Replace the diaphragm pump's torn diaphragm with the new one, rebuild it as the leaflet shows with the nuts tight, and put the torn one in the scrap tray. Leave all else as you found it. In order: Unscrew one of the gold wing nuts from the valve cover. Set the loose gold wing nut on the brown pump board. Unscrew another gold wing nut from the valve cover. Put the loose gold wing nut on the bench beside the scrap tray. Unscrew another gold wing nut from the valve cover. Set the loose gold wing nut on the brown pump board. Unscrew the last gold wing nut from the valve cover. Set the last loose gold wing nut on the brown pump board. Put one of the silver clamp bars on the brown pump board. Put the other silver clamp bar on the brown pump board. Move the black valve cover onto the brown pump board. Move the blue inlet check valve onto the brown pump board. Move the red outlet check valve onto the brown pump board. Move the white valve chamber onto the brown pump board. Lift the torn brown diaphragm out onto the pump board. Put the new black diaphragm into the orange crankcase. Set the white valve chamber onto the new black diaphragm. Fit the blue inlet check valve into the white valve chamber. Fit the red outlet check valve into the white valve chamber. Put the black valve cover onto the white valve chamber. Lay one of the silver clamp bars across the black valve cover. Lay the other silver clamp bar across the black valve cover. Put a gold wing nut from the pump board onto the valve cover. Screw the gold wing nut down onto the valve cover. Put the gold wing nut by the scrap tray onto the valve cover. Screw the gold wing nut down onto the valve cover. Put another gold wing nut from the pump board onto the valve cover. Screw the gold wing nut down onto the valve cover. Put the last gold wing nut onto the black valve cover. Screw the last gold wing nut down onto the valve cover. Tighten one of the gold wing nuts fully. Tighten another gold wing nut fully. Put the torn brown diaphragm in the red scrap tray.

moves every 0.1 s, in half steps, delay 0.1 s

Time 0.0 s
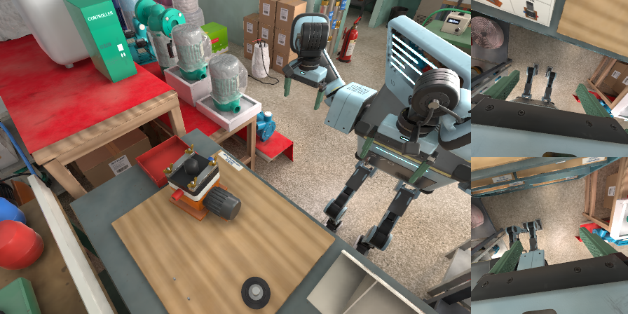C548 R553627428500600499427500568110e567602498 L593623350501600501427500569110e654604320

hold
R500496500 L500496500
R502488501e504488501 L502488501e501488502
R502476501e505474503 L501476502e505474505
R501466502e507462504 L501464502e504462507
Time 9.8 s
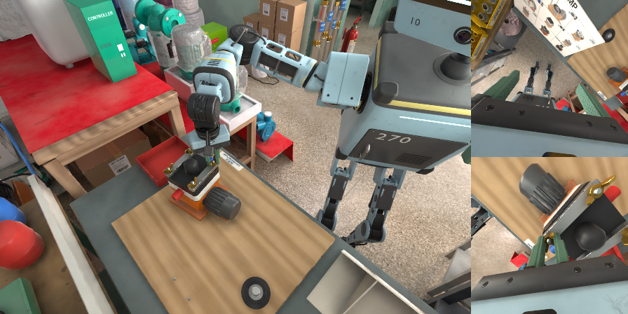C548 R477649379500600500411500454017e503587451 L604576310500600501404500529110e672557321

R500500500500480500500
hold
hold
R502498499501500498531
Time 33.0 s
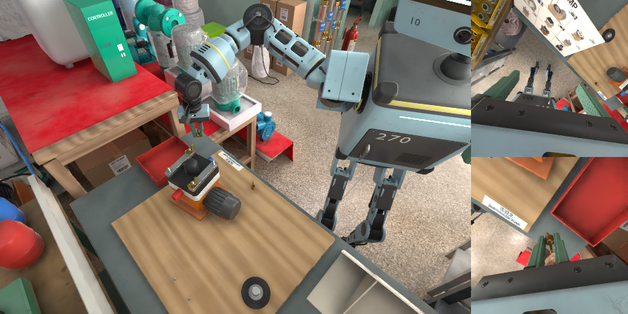C548 R458669431500600500400500494017e516580468 L604576310500600501404500529110e672557321

R504604516500504500500
R502590507
R501570504
R499548502499502502500
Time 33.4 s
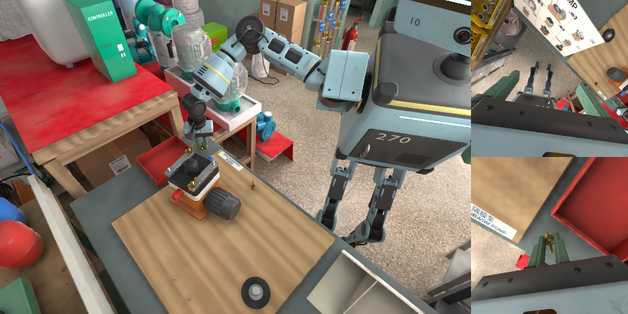C548 R459689433500600500400500495017e511587465 L604576310500600501404500529110e672557321

R500530500
R500514500500502500500
hold
hold
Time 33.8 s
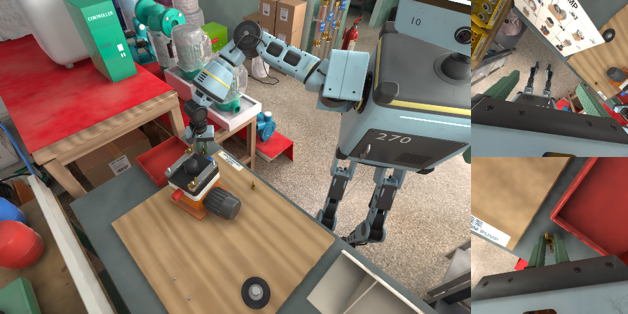C548 R459692433500600500400500497017e510588464 L605576310500600501404500529110e672557321

hold
R502508501500500500519
hold
hold
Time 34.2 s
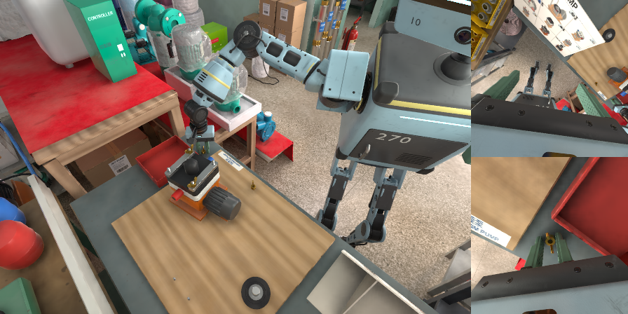C548 R459692433499600500400499497035e510588464 L605576310500600501404500529110e672557321

R496504499501500498500
hold
hold
R498472499500502500500
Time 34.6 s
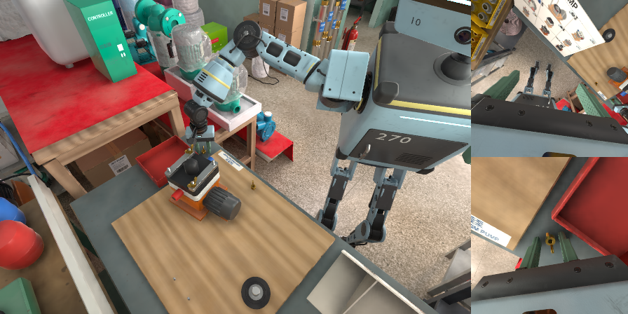C548 R459692433500600500400500497035e510588464 L605576310500600501404500529110e672557321

R498436499500504500500
R500410500500510500500
R501398498500516500500
R501396498501520498500
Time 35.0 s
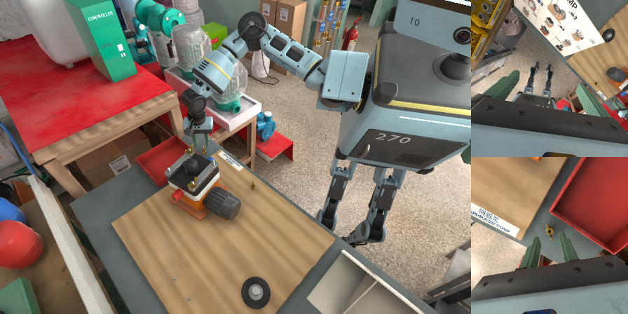C548 R459675433499600500400499504036e516580467 L604576310500600501404500529110e672557321

R499398496501520498500
R498398491501520498500
R498396485500520500500
R499402475500520500500e516460488
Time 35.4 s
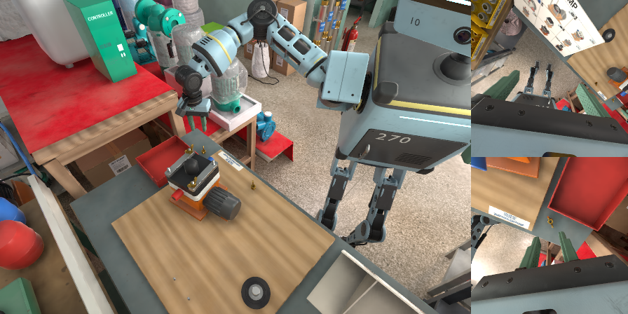C548 R459653431500600500402500520036e521572468 L604576310500600501404500529110e672557321

R498408462500520500500
R495426441501520498500
R494448422501520498500
R494478407501520498500
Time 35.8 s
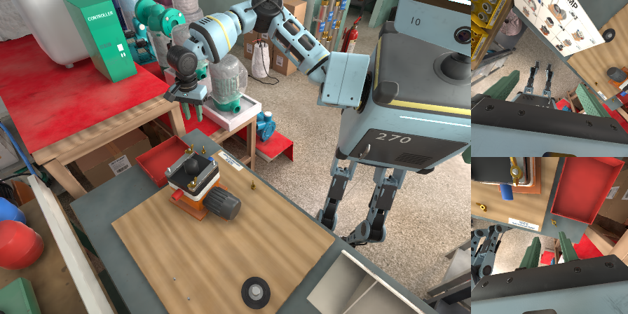C548 R458636419500600500406500534036e520566462 L604576310500600501404500529110e672557321

R494500401500522500500
R495516403500520500500e460504441
R495522412500520500500
R495528434500520500500
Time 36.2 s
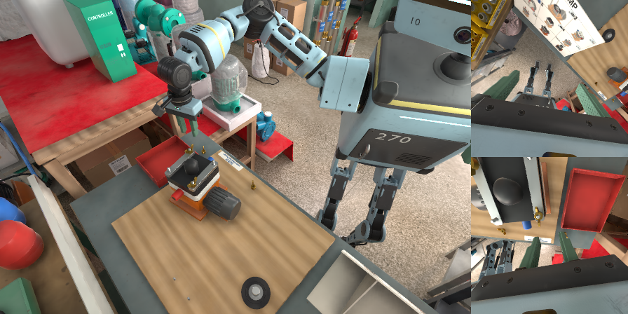C548 R456638398500600501413500548036e512567450 L604576310500600501404500529110e672557321

R498528460500520500500
R498516483498512501500
R499506496
hold
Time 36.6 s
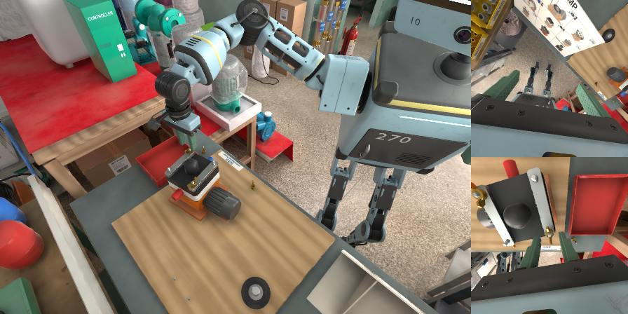C548 R456642393500600500417500556036e509569447 L604576310500600501404500529110e672557321

hold
R501524498
R501544498
R500538500
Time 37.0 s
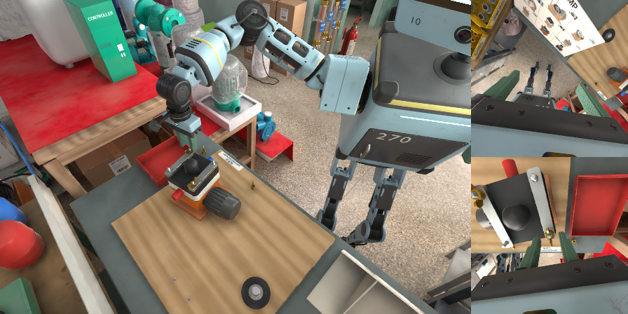C548 R456647393500600500417500556036e508570446 L604576310500600501404500529110e672557321

R498518499500502500500
hold
hold
hold
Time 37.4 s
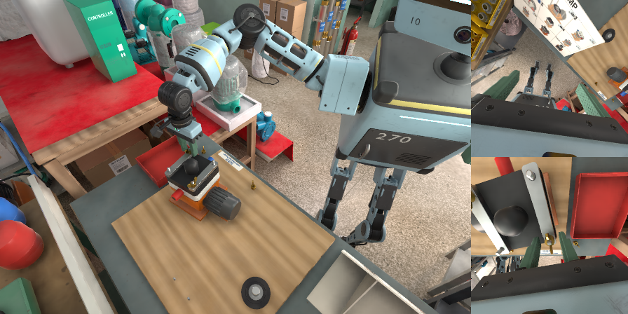C548 R456649393500600500418500557036e507571446 L604576310500600501404500529110e672557321

R500500500500500500464
hold
hold
hold
hold
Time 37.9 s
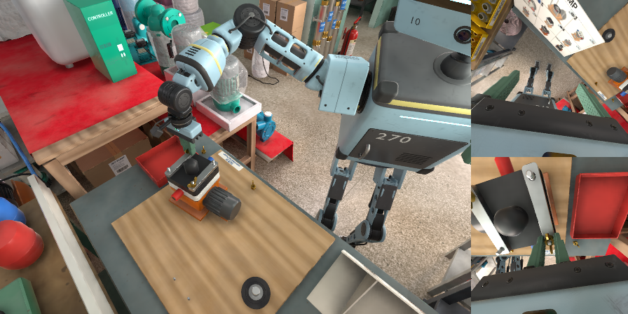C548 R456649393500600500418500557017e507571446 L604576310500600501404500529110e672557321

hold
R502500501500480500500
R500500500500448500500
R500500500500424500500e496516507
R500500500498414499500
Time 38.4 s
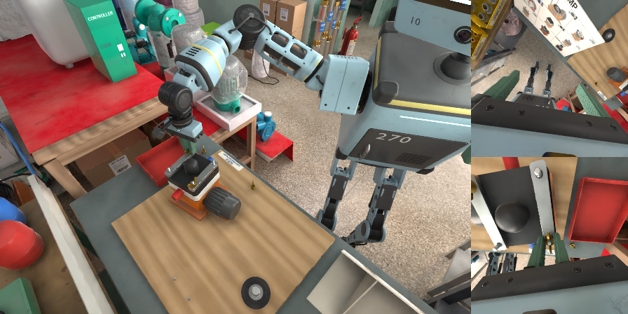C548 R456649393500600500406500535017e507573447 L604576310500600501404500529110e672557321

R500500500498414499500
R501500498498414499500
R500500500500414500500
R500500500499414502500
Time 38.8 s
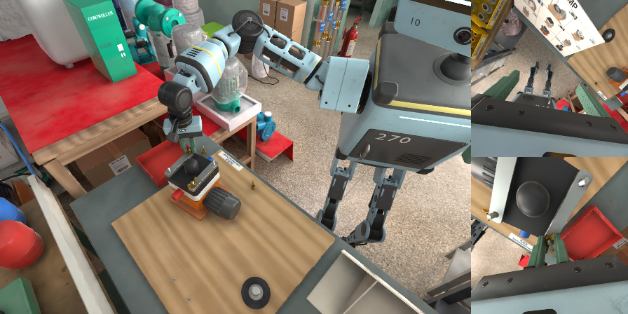C548 R456649393500600500403500474017e506578450 L604576310500600501404500529110e672557321

R500500500498434501500e499506504
R501500498498466499500
hold
hold
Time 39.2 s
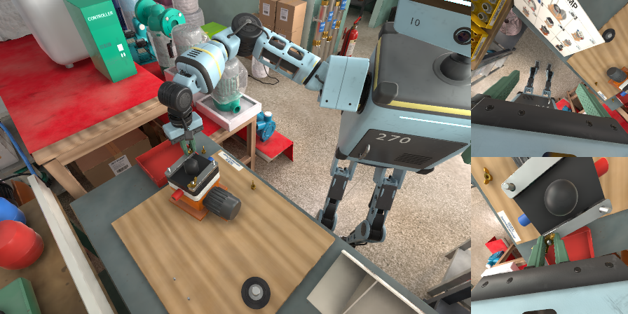C548 R456649393500600500420500439017e506579450 L604576310500600501404500529110e672557321

R500498500500500500531
R499494502
R497486518
R498476529
R511474511502504501500
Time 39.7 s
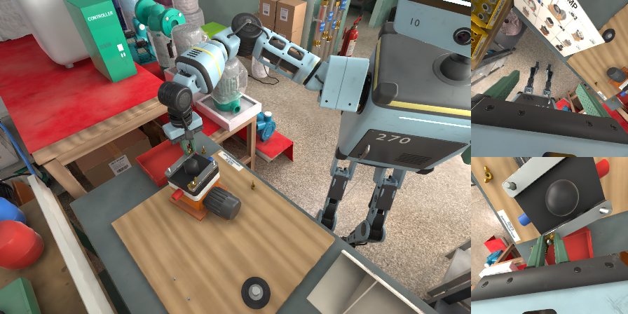C548 R456649394500600500421500439022e507577452 L604576310500600501404500529110e672557321

R534488474500506500500
R549502466500506500500
R552504483500508500500
R543502516501508498500
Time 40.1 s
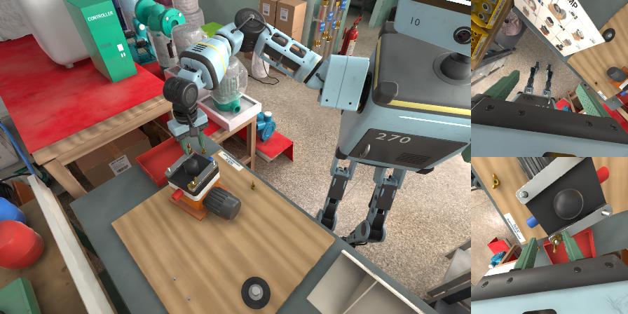C548 R463646391499600500418499442048e509574453 L604576310500600501404500529110e672557321

R530498541501506498500
R504498555501506498500
R477500556500506500500
R457502538500506500500
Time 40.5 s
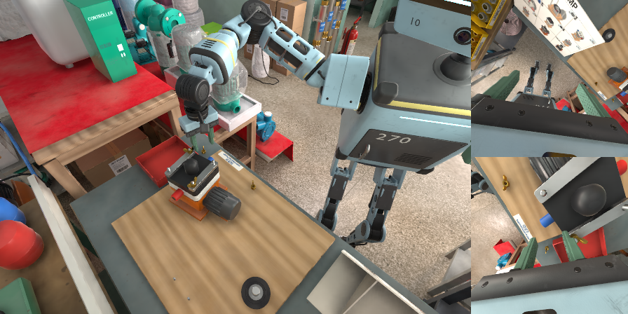C548 R467646399500600500416500446048e514572458 L605576310500600501404500529110e672557321

R448500517500508500500
R454500486500508500500
R467500460502508501500
R494500445502506501500
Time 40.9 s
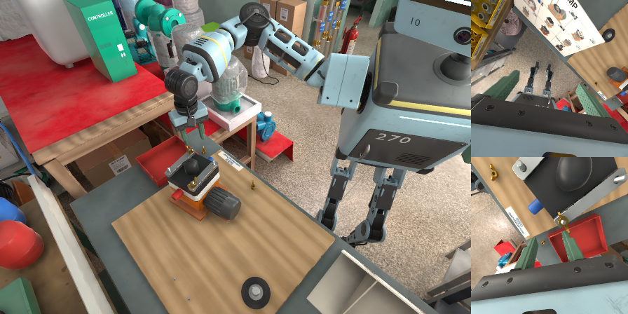C548 R458646400500600500413500451047e509575454 L604576311500600501404500529110e672557321

R518500441499506502500
R540500453499506502500e497490487
R553500473500506500500e510480501
R550500507500506500500
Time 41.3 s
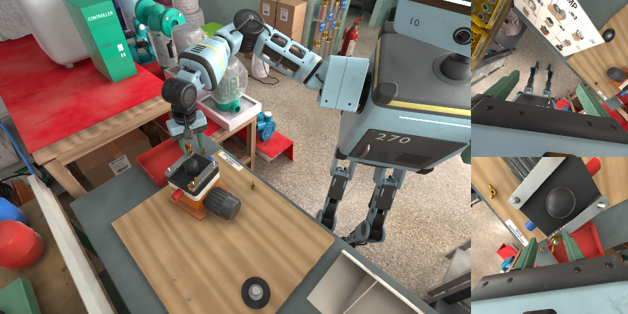C548 R462646390500600501411500455048e508574451 L604576310500600501404500529110e672557321

R536500535498506499500
R511500553499508498500
R486500558501508498500
R463500546500506500500
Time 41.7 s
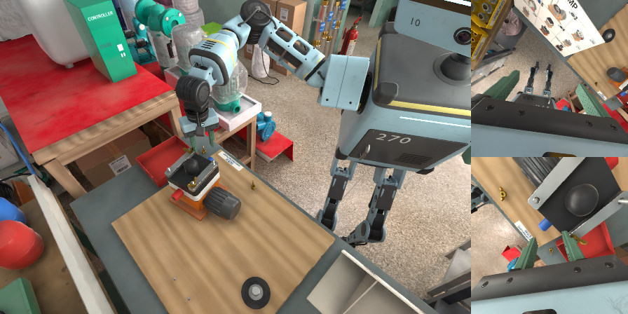C548 R468646397500600499408500460048e514571457 L604576310500600501404500529110e672557321

R451500526500506500500
R452500493502508501500
R463500467502508501500
R484500446502506501500
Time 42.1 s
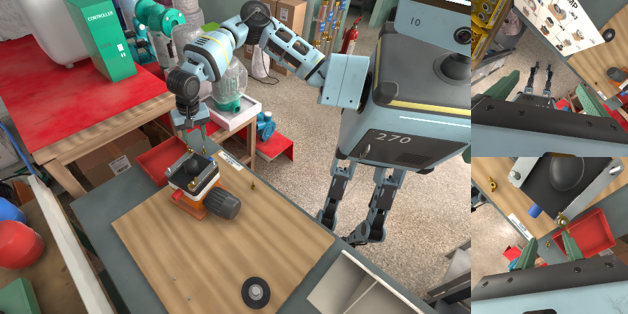C548 R459646400500600500407500464047e510574454 L604576311500600501404500529110e672557321

R508502438500506500500
R533502447499506502500
R549500466499506502500
R550498499500508500500
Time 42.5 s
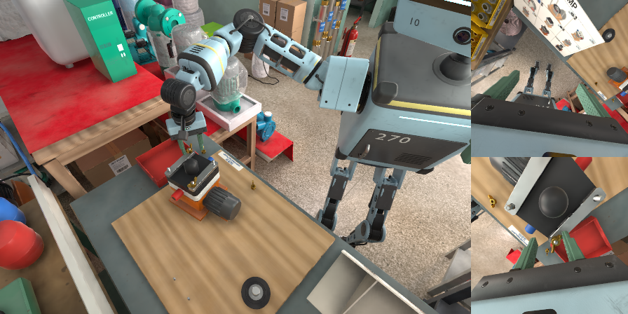C548 R462646389500600501405500469048e508575450 L604576310500600501404500529110e672557321

R540500527499508498500e528470526
R519500551499506498500
R496500559500506500500
R474500551500506500500
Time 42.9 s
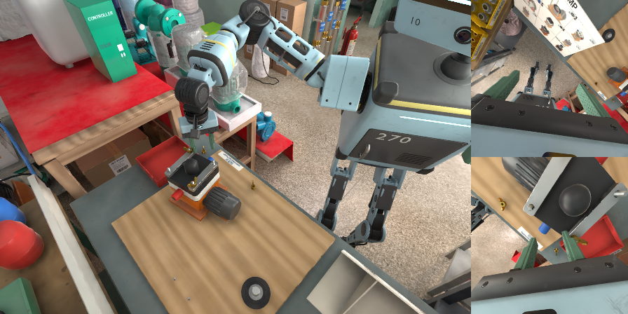C548 R468646395500600500404500473048e513570456 L604576310500600501404500529110e672557321

R456500534500508500500
R452500502500508500500
R458500472502506501500
R475500448502506501500
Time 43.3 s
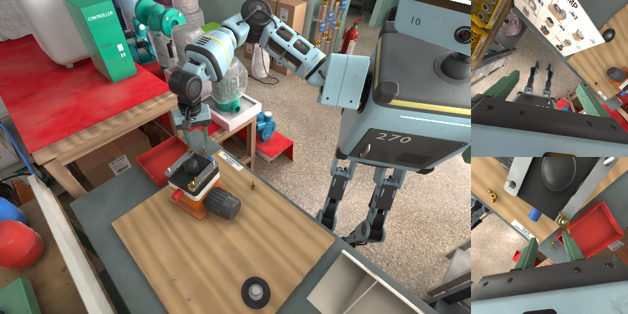C548 R460646400500600500402500479047e510573454 L604576311500600501404500529110e672557321

R498500437500506500500
R526500443500504500500
R535500464
R499500504
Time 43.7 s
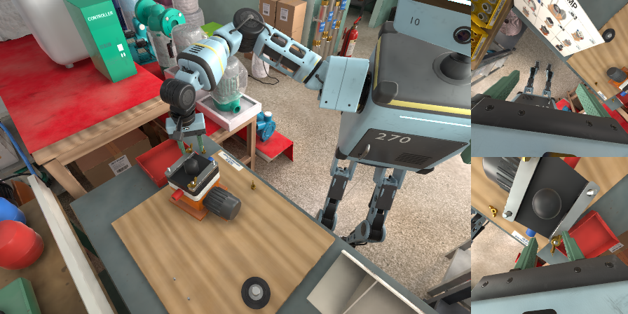C548 R461646388500600500402500482048e507575449 L604576310500600501404500529110e672557321

R458500534
R459502530
R482502512
hold
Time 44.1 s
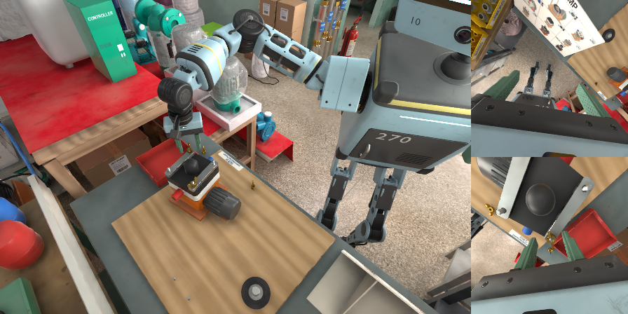C548 R456646393500600500402500482048e506576449 L604576311500600501404500529110e672557321

hold
hold
R499500502
R500504500500500500487
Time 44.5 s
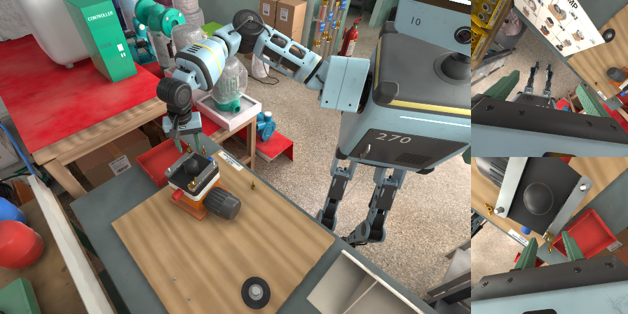C548 R456646393500600500402500482048e507576449 L604576310500600501404500529110e672557321

R502510499
R502514499500500500491
R500510500
R500506500
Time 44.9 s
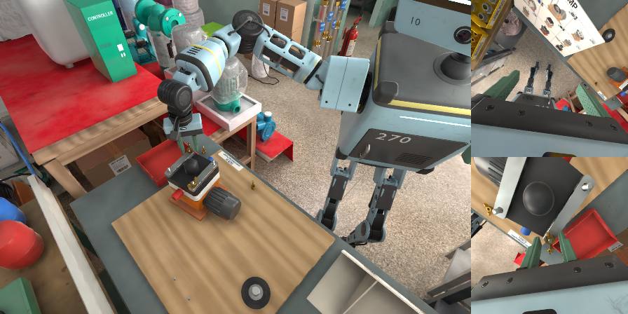C548 R456648393500600500402500482034e506577449 L604576310500600501404500529110e672557321

R500502500
hold
R500500500500502500466
hold
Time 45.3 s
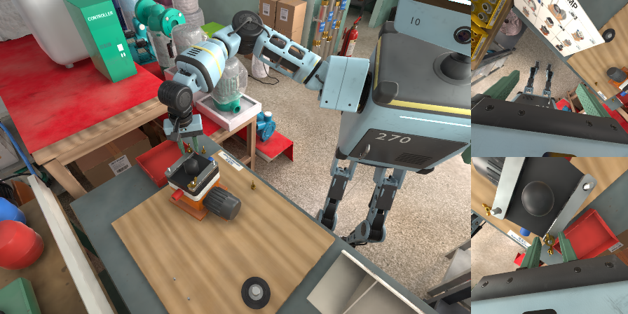C548 R456648393500600500402500482027e506577449 L604576310500600501404500529110e672557321

hold
hold
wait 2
R501478502e506486500
R505458505
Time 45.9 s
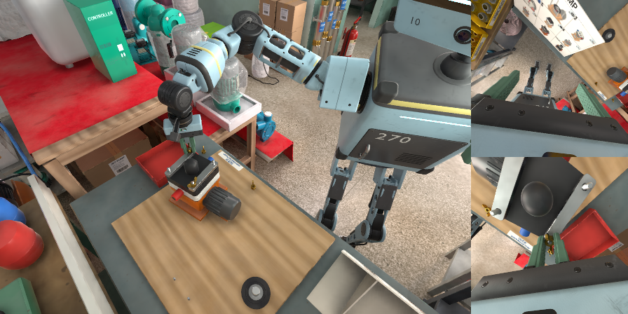C548 R456648393500600500401500483017e507576449 L604576310500600501404500529110e672557321

R517460521500502500500
R533480540498504499500
R545512556500506500500
R549546563500506500500
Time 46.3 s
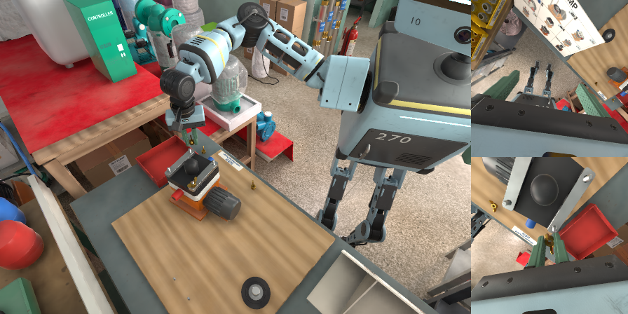C548 R461642398500600500401500485017e513570456 L604576310500600501404500529110e672557321

R547572556500506500500
R541588548501506498500
R531596537501506498500
R522602527500506500500
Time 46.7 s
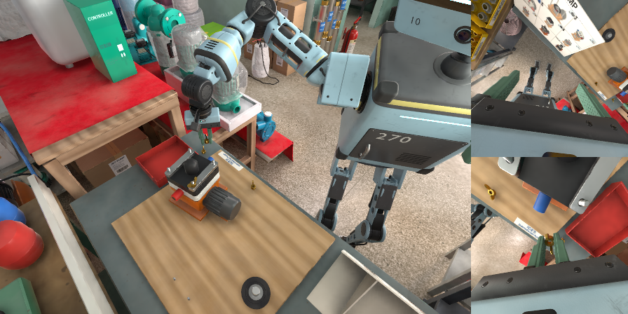C548 R471658410500600500401500489017e517570462 L604576310500600501404500529110e672557321

R516604519500508500500
R511602513500506500500
R506588508500506500500
R503570503500506500500
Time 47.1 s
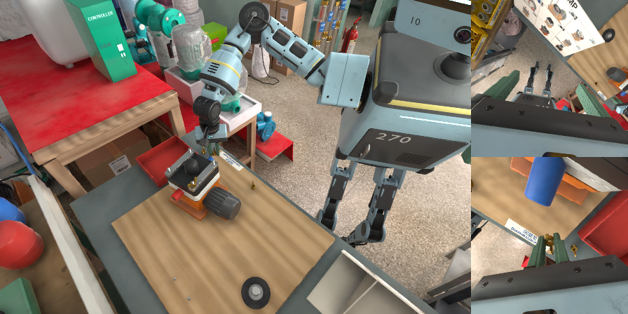C548 R474680414500600500400500494017e511577459 L604576310500600501404500529110e672557321

R502548501499504502500
R500530500
R500514500500502500500
hold
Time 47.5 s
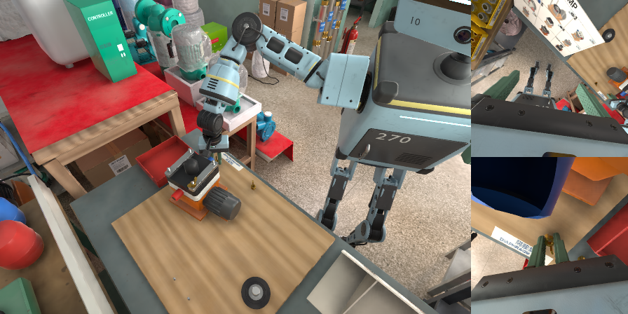C548 R474689414500600500400500496017e508580457 L604576310500600501404500529110e672557321

hold
hold
R500504500500500500519
hold
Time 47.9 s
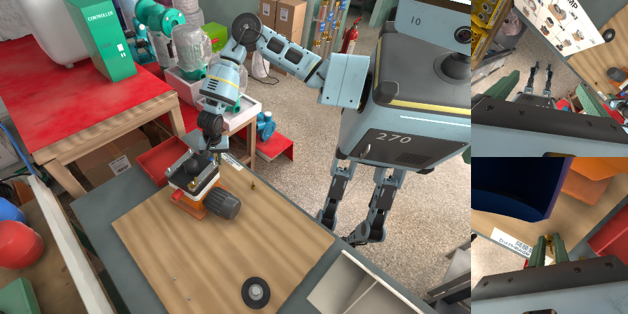C548 R474689414500600500400500497020e508580457 L604576310500600501404500529110e672557321

hold
hold
hold
hold
R498468501500502500500
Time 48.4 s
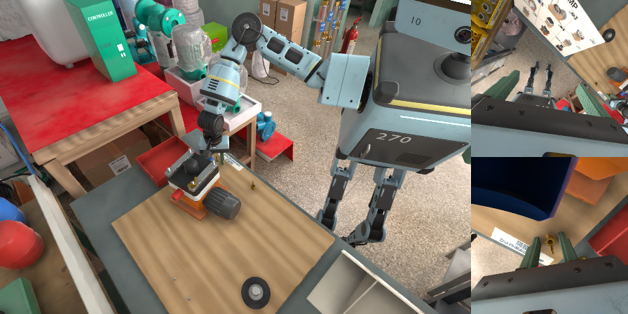C548 R474689414499600500400499497035e508580457 L605576310500600501404500529110e672557321

R496430499500504500500
R498400493500510500500
R501392490501516498500
R497390481501520498500
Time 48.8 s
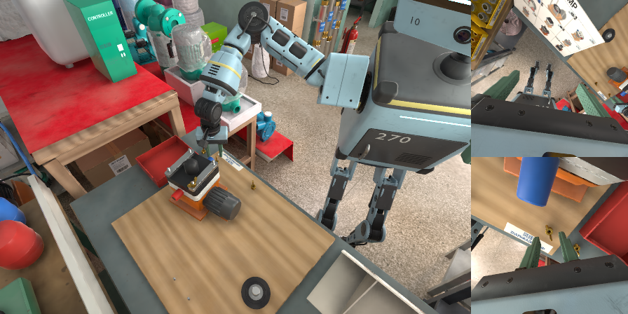C548 R473671413499600500400499505036e515571461 L604576310500600501404500529110e672557321

R494394469501520498500
R491400456501520498500
R488408445500520500500
R486416430500522500500e490480462
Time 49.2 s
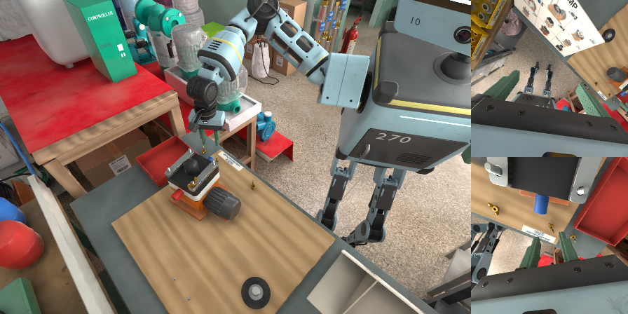C548 R472649404500600500402500520036e518565459 L604576310500600501404500529110e672557321

R483426419500522500500e479484447
R481442408501520498500
R480456399500520500500
R479474395500520500500e460508419
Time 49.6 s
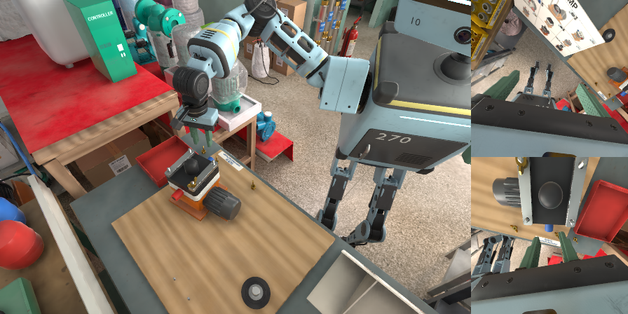C548 R468636385500600500406500535036e512564446 L604576310500600501404500529110e672557321

R479492393500520500500e462510409
R480512397500520500500e467514408
R481528408499520502500e474516412
R487538434499520502500e482514435
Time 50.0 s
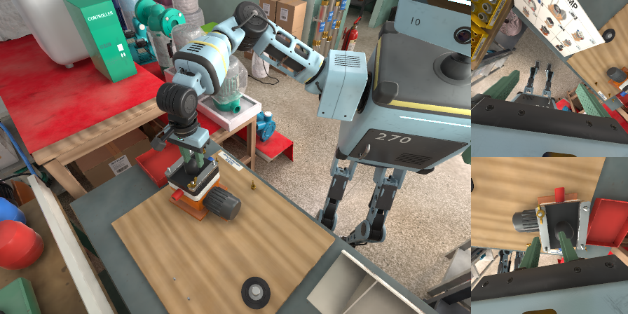C548 R464637363500600501413500549036e505567427 L604576310500600501404500529110e672557321

R492540462498518501500e490512462
R495524486498512501500
hold
hold
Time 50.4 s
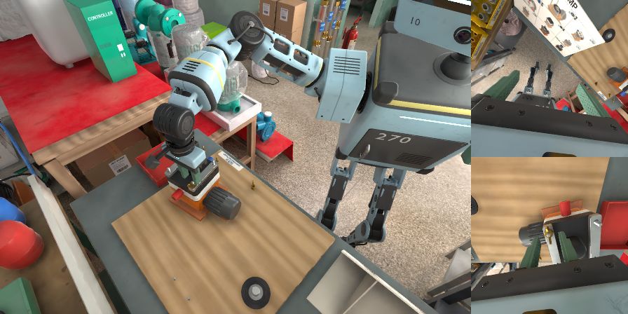C548 R463643358500600500417500556036e504568421 L604576310500600501404500529110e672557321

hold
R501524498
R499544496
R499538498
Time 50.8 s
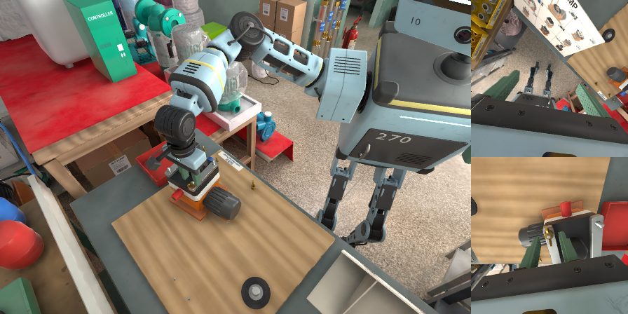C548 R463647358500600500417500556036e503570421 L604576310500600501404500529110e672557321

R499518498
hold
R502502501
R502500501500498500464
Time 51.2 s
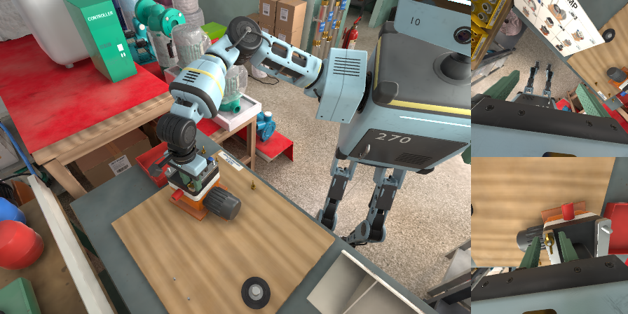C548 R463649358500600500417500556036e502571420 L604576310500600501404500529110e672557321

hold
hold
R500500500
R500500500500496500500
